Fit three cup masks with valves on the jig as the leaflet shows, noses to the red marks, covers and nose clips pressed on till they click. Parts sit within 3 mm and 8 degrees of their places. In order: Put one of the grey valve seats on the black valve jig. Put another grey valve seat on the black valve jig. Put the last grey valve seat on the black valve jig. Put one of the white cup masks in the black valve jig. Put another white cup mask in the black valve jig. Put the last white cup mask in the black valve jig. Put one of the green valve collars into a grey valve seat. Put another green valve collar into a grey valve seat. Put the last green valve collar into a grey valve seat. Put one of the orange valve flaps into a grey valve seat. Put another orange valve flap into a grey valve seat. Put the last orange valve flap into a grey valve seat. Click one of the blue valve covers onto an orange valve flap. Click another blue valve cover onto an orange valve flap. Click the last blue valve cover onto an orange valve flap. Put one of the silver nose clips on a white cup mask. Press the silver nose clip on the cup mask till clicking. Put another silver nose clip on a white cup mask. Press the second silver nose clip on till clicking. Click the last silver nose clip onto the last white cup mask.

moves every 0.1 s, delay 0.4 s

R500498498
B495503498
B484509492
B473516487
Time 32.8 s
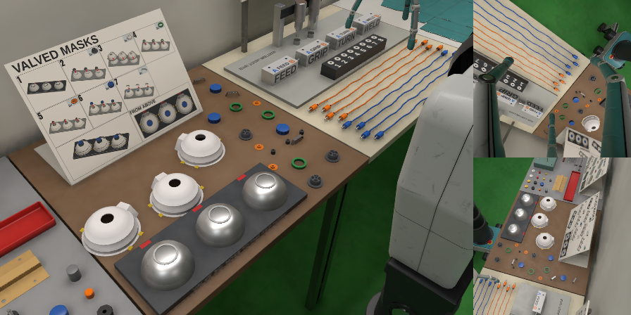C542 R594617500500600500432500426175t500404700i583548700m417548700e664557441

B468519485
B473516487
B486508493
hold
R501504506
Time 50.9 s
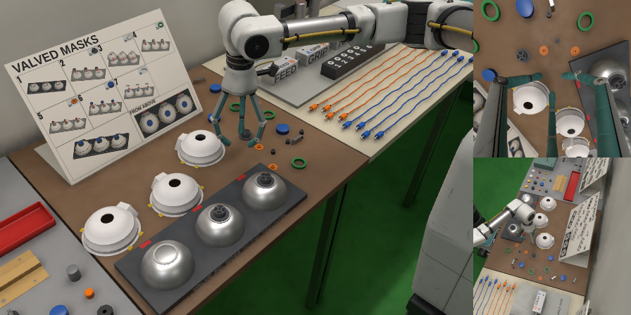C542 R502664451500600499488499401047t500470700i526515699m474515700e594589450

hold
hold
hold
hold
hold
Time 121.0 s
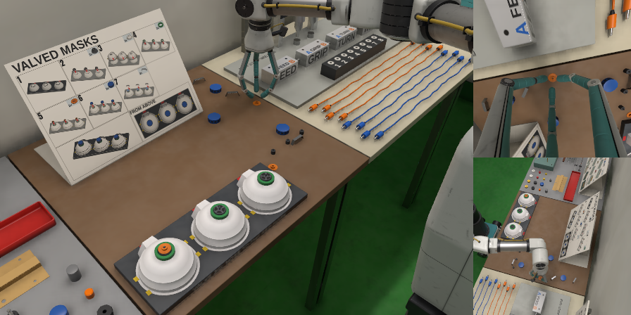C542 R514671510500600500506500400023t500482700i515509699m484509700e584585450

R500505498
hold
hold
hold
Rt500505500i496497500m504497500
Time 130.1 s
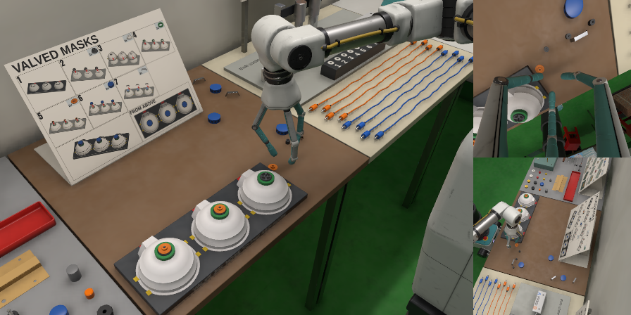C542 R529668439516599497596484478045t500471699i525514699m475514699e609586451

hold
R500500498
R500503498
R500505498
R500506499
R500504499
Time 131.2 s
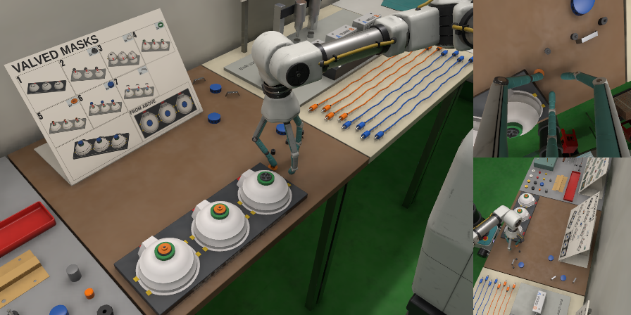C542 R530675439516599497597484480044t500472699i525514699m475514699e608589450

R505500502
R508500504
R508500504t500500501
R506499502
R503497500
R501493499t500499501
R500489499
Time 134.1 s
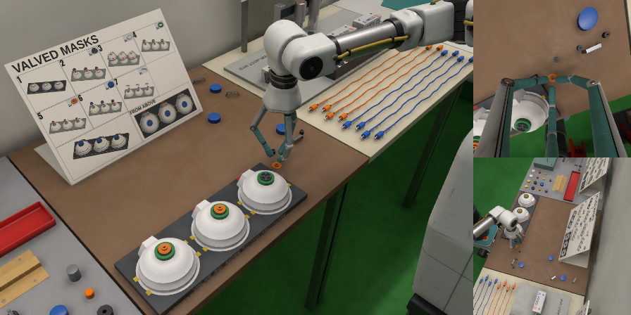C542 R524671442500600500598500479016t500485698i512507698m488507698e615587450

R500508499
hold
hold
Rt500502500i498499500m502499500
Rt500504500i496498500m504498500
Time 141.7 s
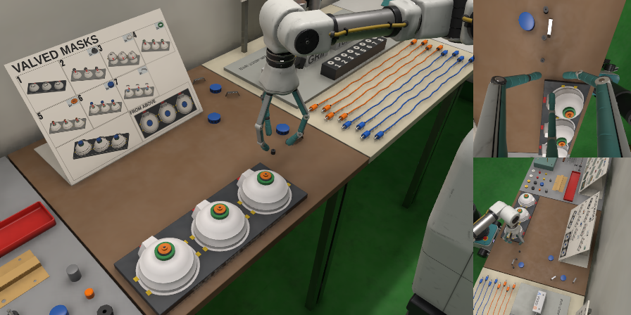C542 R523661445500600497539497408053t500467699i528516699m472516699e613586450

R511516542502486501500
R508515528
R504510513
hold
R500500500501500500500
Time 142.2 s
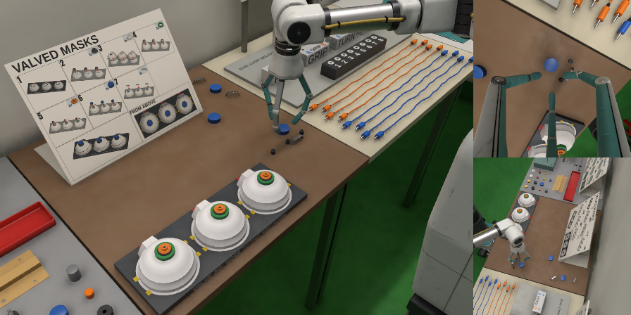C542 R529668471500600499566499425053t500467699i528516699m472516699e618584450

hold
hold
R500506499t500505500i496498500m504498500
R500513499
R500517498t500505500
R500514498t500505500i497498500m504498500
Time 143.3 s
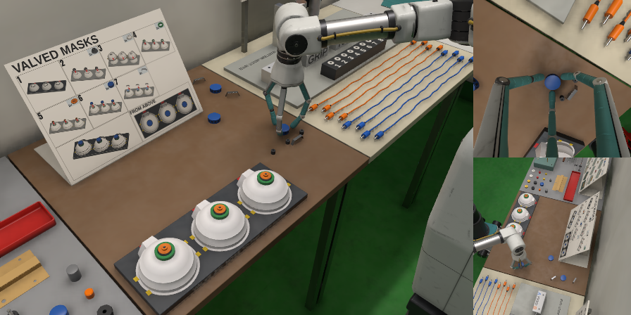C542 R531677477500600500568500427039t500475699i523514699m477513699e617587450

R500498499t500504499i495497499m505497499
R500494499t500510497i488493496m512493496
R499488497t500516494i480489493m519489493
R495482489t500516494i479488492m520489492
R490478478t500514495m519489493
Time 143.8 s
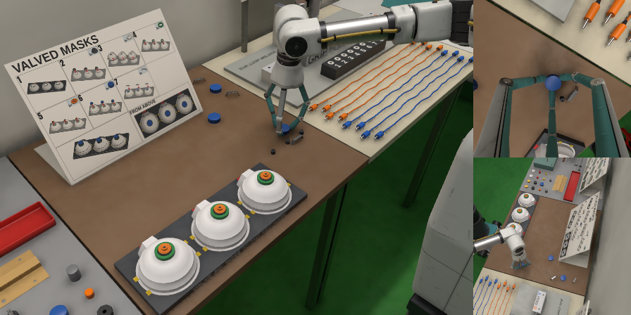C542 R531677477500600500568500427032t500479700i521512699m480512700e617588450

R483478463500503500500
R477479450500507499500t500513496
R473480442500510499500
R471481439500511500500e480502502
R471482439500512500500
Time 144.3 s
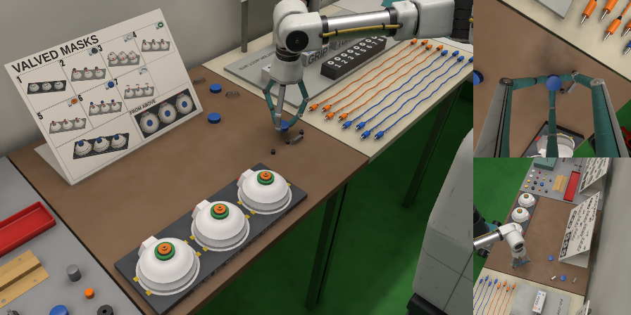C542 R529672473500600500568501427028t500483698i520512699m482511699e618586450

R472483439499512500500
R472483439499512500500
R472483439499512500500
R472482439500512500500
R471482439500512500500
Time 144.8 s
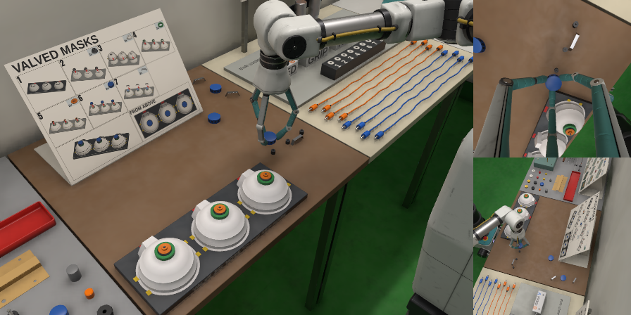C542 R518664449500600501557501418028t500483698i520512699m482511699e611587451

R471482439500511500500
R471483440499511500500i479487492m520490493e454504493
R472483439499511500500e452502491
R472485440499512500500
R473491441500510500500
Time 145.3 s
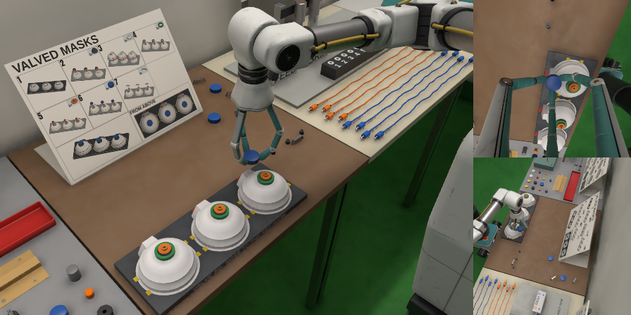C542 R506657424500600501541501409028t500483698i520512699m482511699e595590450

R475500446500508500500
R482510461500505500500
R490517478
R497514491
R500508497
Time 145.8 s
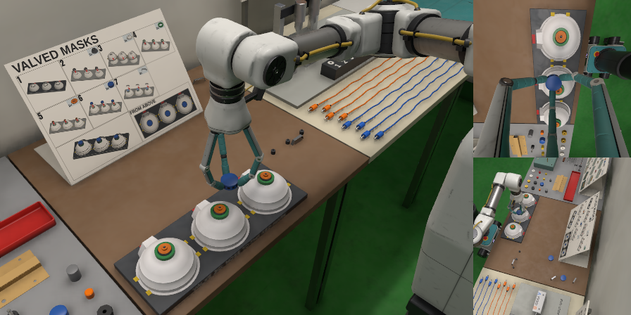C542 R494652398500600500526500404028t500483698i520512699m482511699e574592445

hold
hold
hold
R500499499499500500500
R500500499496500500500
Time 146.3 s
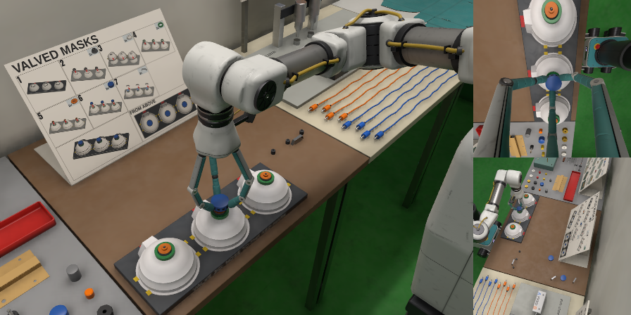C542 R491657391500600500523500403028t500483698i520512699m482511699e566596441

R499501500493500500500
R499504500t500512497i479488492
R499505500
R500506499499500500500
R500506498
R500506499
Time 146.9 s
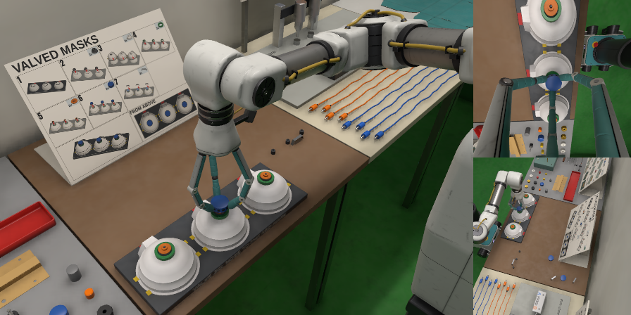C542 R491657391500600495523495403028t500483698i520512699m482511699e568596441

R500506499
Ri478489492m519491493
hold
hold
Rt500506498i489494496m510495497
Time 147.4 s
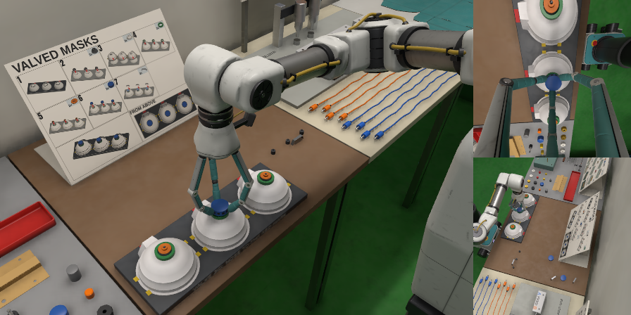C542 R491660391500600493523493403028t500482699i520511699m482511699e569598441

R500500498t500499500i500499500m500499500
Ri501500500m499500500
R500499499t500498500i501500500m499501500
R500496499t500498500i501501500m499501500
R500490499t500497500i502501500m498501500
R500483499t500490500i507504500m493504500
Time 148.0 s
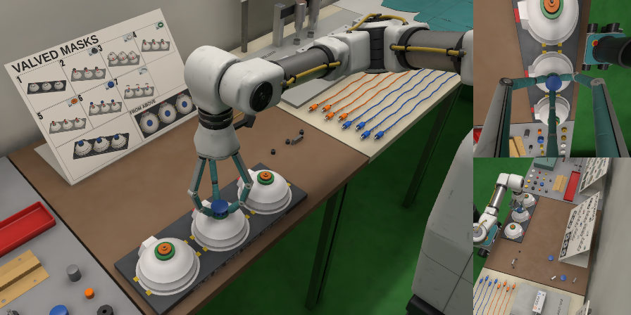C542 R491661391500600493523494403030t500482698i521512699m481511699e569598441

R500479501t500490500m493504500
R499484512i504502500
R498494527t500497501i500500501
R498503544i499500500
R497507555501501500500
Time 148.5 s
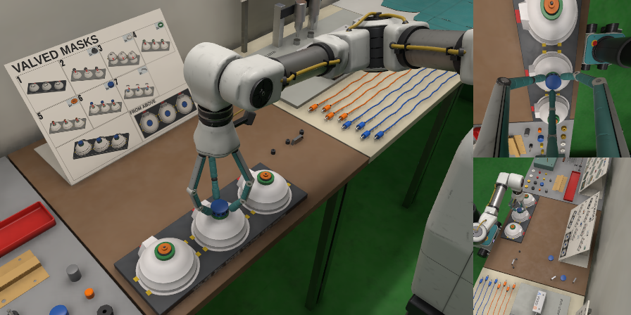C542 R491658391500600493523494403040t500475699i525514699m477514699e569597441

R497508562
R496508564502501500500
R496508565502501500500
R496508565503501500500
R496508565
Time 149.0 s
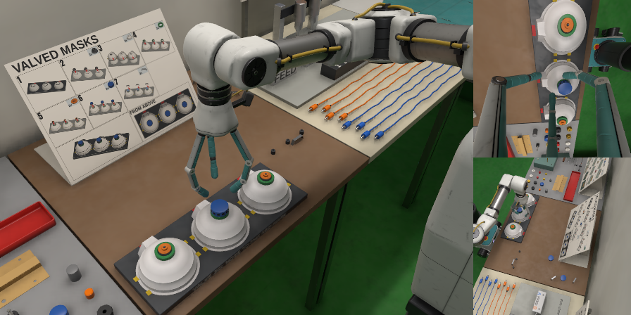C542 R490656403500600493523493403052t500468700i528516699m472516699e573594444

R497508564503501500500
R497508564
R496508564502502500500
R496508565502502501500
R496508565503501501500e489493499
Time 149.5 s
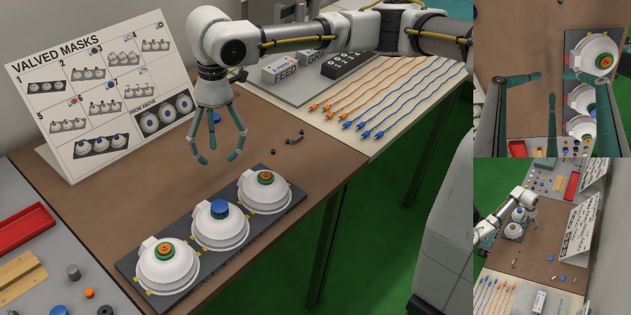C542 R488660432500600495522495402052t500468700i528516699m472516699e578592446

R496508565503501501500e485492498
R497508564503501500500
R497509561
R497510556
R498511543
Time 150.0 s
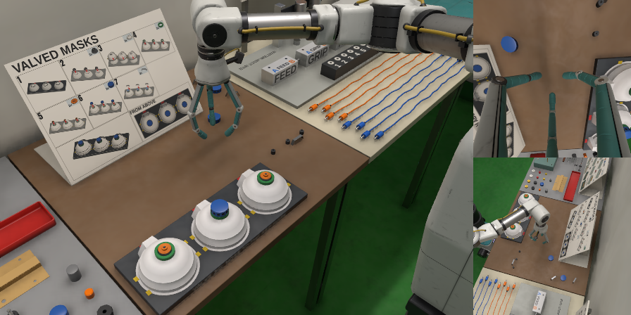C542 R486664460500600497520497402052t500468700i528516699m472516699e576590447

R499512529
R499508514
hold
R500500500502500500500
hold
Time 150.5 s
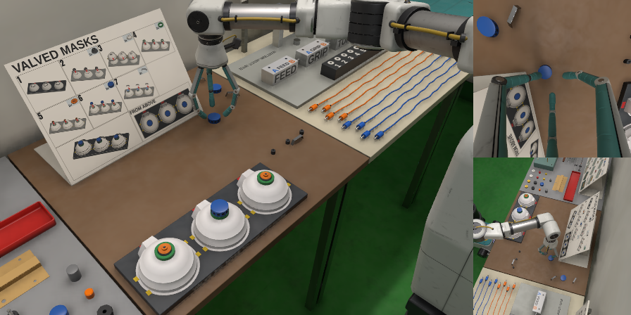C542 R484669485501600498519498402052t500468700i528516699m472516699e565587443

hold
hold
R500506498t500505500i496497500m503498500
R500513498
R500517498t500505500i496497500m503498500
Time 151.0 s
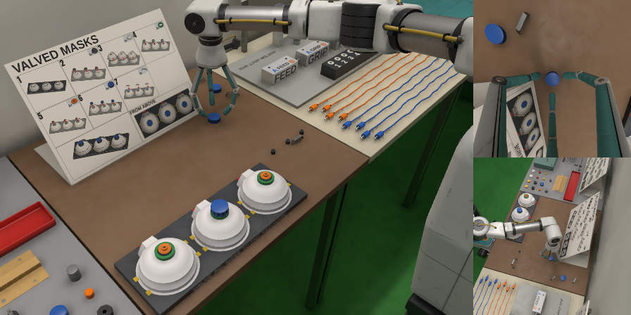C542 R484671490500600500519500402052t500468700i528516699m472516699e562588442

R500514498t500505500i496498500m503498500
R501508498t500505500i496498500m503498500
Rt500505500i496498500m503498500
Rt500505500i496498500m503498500
Rt500505500i496498500m503498500
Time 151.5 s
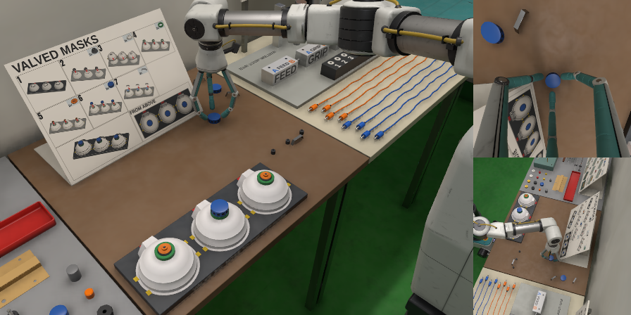C542 R483675490500600500519500402043t500473700i524513699m475515699e561589441

Rt500503499i497498499
Rt500508497i490493496m511494497
R501494498t500514495i482489493m518489494
R500489496t500516494i480488492m521488492
R498486485
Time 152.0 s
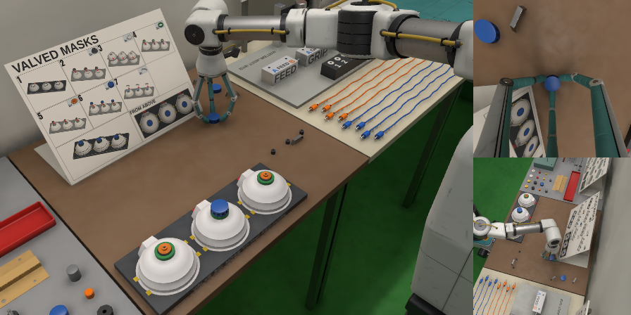C542 R483677490500600500519500402032t500480700i519512700m479513699e561590440

R495488469t500515495
R493489452i481487493m519487493e520502507
R492489441
R491487435
R491488432
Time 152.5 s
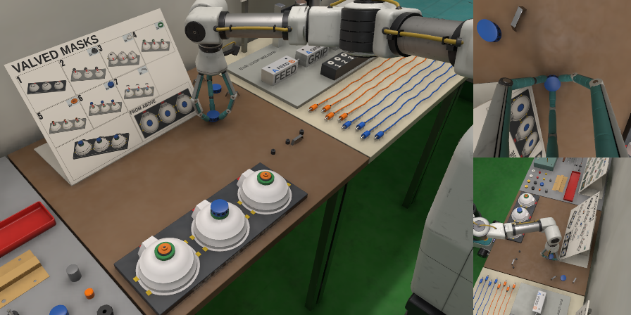C542 R483675487500600500519500402029t500481698i518511699m481513699e562590441

R490488432
R490488432
R489487432
R490487432499500500500e492503496
R490487432e489502495
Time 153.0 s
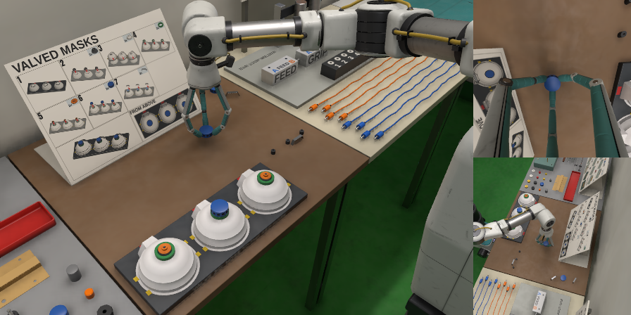C542 R480670463500600501519501402029t500481698i518511699m480512699e570591444

R490488432
R489488432
R490488432
R490487432
R490487432
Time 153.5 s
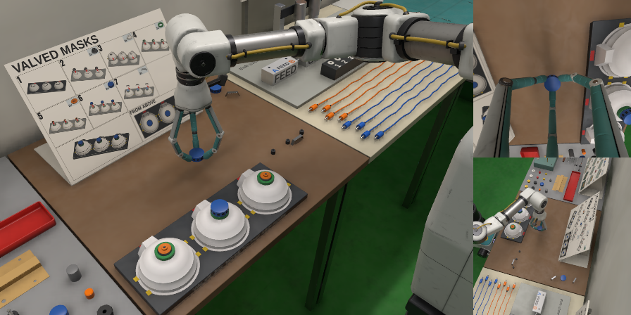C542 R476665434500600501519501402029t500481698i518511699m480512699e568593443

R490488432
R490488432
R490488432
R490488432
R490490434
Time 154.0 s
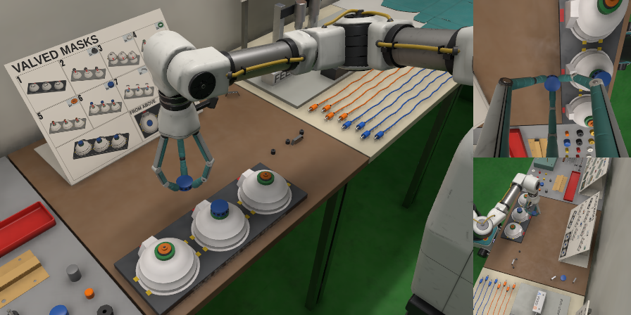C542 R472660406500600500519500402029t500481698i517511699m480512699e559595438

R490492438e469493478
R493498451t500514496m519486492e475486485
R495502466e483487491
R498504482
hold
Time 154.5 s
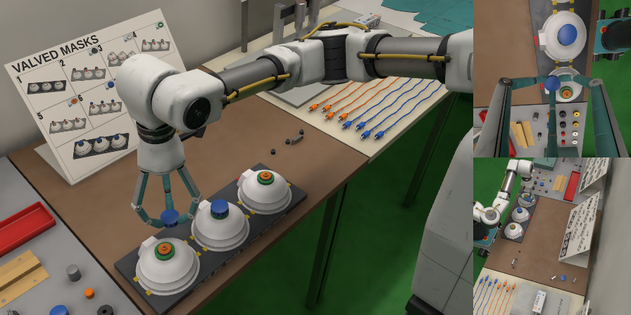C542 R468656378500600500519500402029t500481698i517511699m480512699e545596428

hold
hold
R500499499499500500500
R501500499497500500500
R502502499494500500500
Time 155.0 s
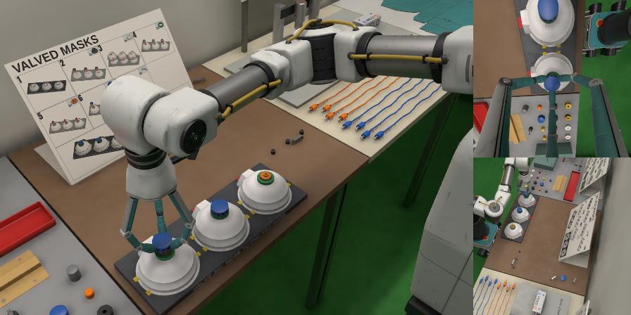C542 R466657367500600500519500402029t500481699i517511699m480512699e538593423

R502504499
R501506499
R500506499499500500500
R500507498
R500507499
R500506499
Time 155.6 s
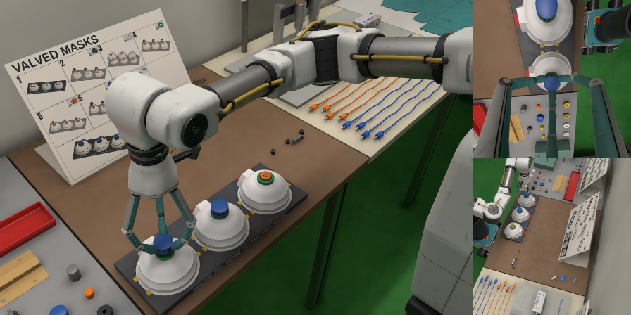C542 R467658366500600495519495402029t500481699i517511699m480512699e540594424

R500504499
hold
hold
hold
R500501499t500507498i491493497m510493497
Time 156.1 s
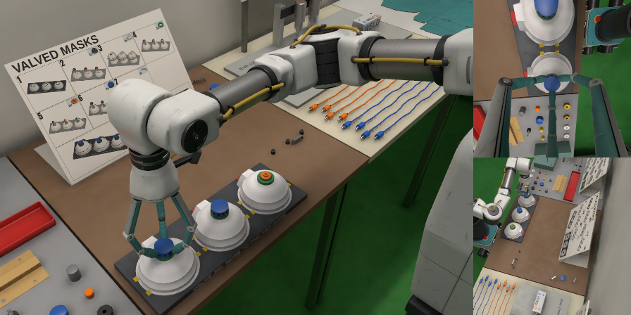C542 R467660366500600494519494402029t500481699i517511699m481512699e540596424

Rt500501500i500500501m500500501
R500500499t500499500i501501500m499500500
Rt500499500i501501500m499501500
R500496499t500498500i501500499m499501499
R500491499t500497500i502501500m498501500
R500483499t500490500i508504500m493504500
R500477498m494503500
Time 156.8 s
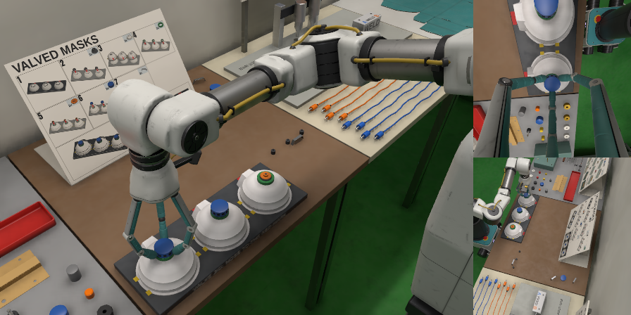C542 R467661366500600494519494402033t500479699i519512699m479513699e540596424

R500474498m496501500
R500475498i502501500
R500483498
hold
R500497499
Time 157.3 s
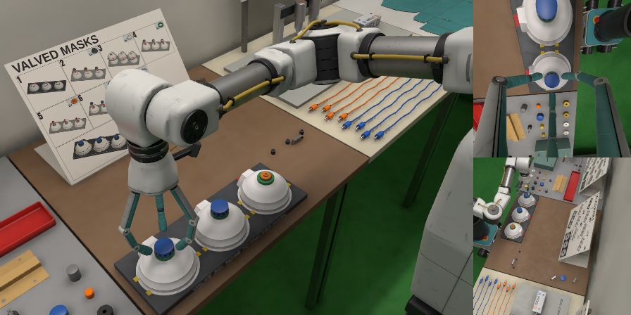C542 R467655366500600494519494402050t500469699i526516699m472517699e540594424

hold
hold
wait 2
R500500499
hold
hold
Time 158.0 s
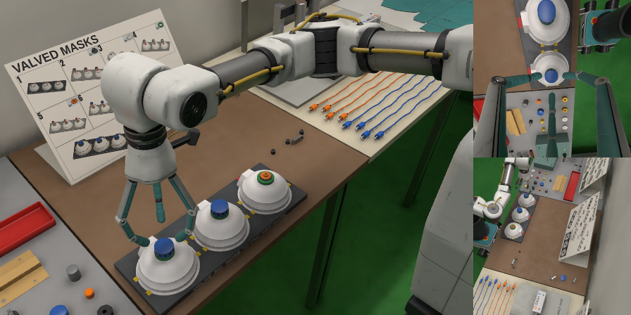C542 R467650366500600494519494402051t500468699i527516699m472516699e539591425

B501496500
B503485500
B507469500
B510454500
B511447500
B511448500
B509456499
R498500495 B506471499
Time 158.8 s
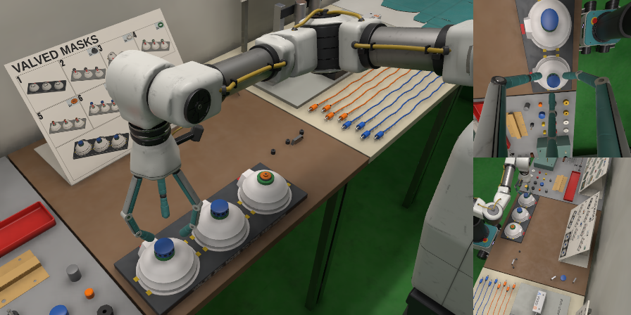C542 R469651371501600495519495402051t500468699i527516699m472516699e542591430

B503488500
hold
hold
hold
hold
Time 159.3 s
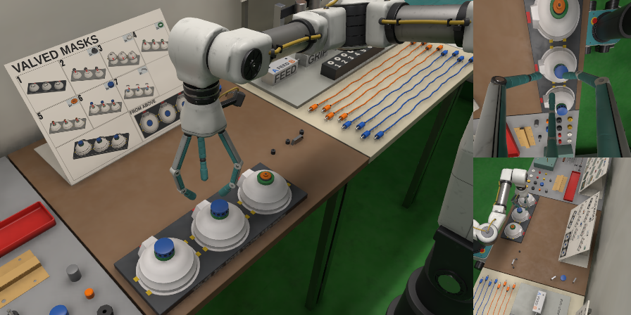C542 R485650394499600493518493402051t500468699i527516699m472516699e556591450

hold
hold
hold
hold
hold
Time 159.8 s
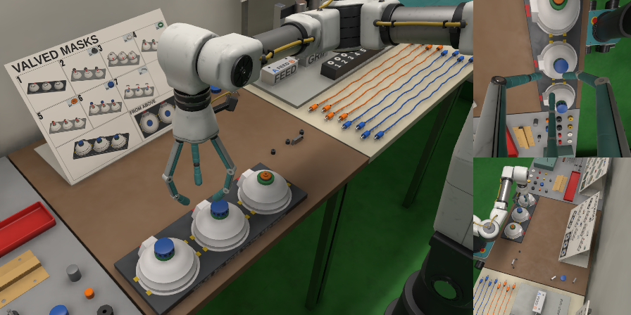C542 R482650391501600495519495402051t500468699i527516699m472516699e554591449

hold
hold
hold
hold
hold
